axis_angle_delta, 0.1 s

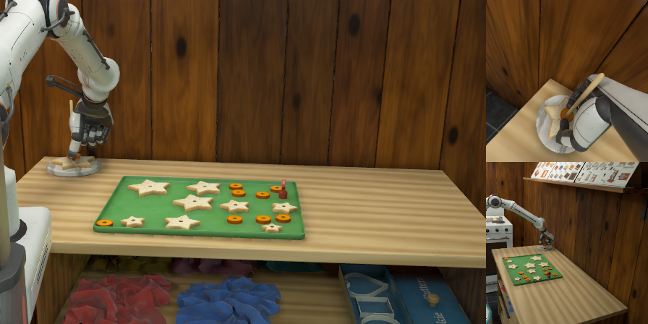R 848 -93 34, -8 27 -96, 99 -6 -10, 15, tips 25 40 155, 25 89 156, 9 64 90, -14 61 80, -31 59 73. Base. Camera -947 -254 573, 94 -17 -29, -17 -99 3

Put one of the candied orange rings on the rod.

position: 0.1 0.0 -0.5; rotation: -0.18 -0.81 -0.55 0.2; gripper: 0.0; thumb: 0.0 0.4 -0.1; index: 0.0 -0.2 -0.1; ring: 0.0 0.0 0.0; little: 0.0 0.0 0.0
base: 0.0 0.0 0.0
